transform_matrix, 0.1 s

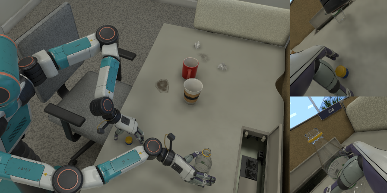R 839 104 99, 76 55 -34, 59 -81 0, 93, tips 15 -10 122, 21 103 119, 4 105 123, -13 105 119, -28 102 98. L 501 169 24, 0 0 -100, -98 -21 0, 93, tips 15 10 122, 24 -104 119, 7 -105 123, -8 -32 78, -18 -32 70. Camera 772 -474 1106, -20 63 -75, 95 31 1
right matrix: 0.279 0.588 0.759 0.839 0.201 -0.809 0.552 0.104 0.939 -0.001 -0.344 0.099; gripper: 0.093; thumb: 0.015 -0.010 0.122; index: 0.021 0.103 0.119; middle: 0.004 0.105 0.123; ring: -0.013 0.105 0.119; little: -0.028 0.102 0.098
left matrix: 0.209 -0.978 -0.001 0.501 -0.978 -0.209 0.000 0.169 0.000 0.001 -1.000 0.024; gripper: 0.093; thumb: 0.015 0.010 0.122; index: 0.024 -0.104 0.119; middle: 0.007 -0.105 0.123; ring: -0.008 -0.032 0.078; little: -0.018 -0.032 0.070

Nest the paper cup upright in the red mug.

right little: -0.028 0.101 0.098
left matrix: 0.209 -0.978 0.000 0.504 -0.978 -0.209 0.000 0.173 0.000 0.000 -1.000 0.040; thumb: 0.015 0.009 0.122; index: 0.024 -0.104 0.120; ring: -0.008 -0.031 0.077; little: -0.018 -0.033 0.071
